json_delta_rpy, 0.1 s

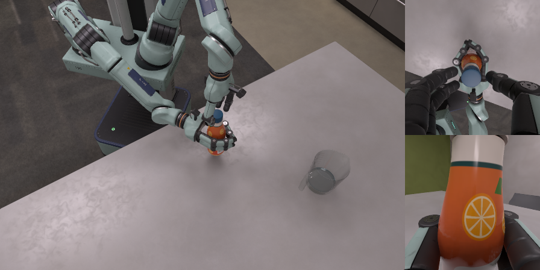R 473 619 141, 21 98 0, 98 -21 1, 0, tips 0 -10 174, 15 0 175, -15 1 176. L 462 562 268, 0 0 -100, 97 -24 0, 53, tips 0 38 177, 15 -37 178, -15 -37 178. Camera 1088 688 1085, -54 -15 -83, -27 96 0

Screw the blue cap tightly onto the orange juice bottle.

{"left": {"position": {"x": -0.3, "y": -0.6, "z": -2.5}, "grip": 0.29}}
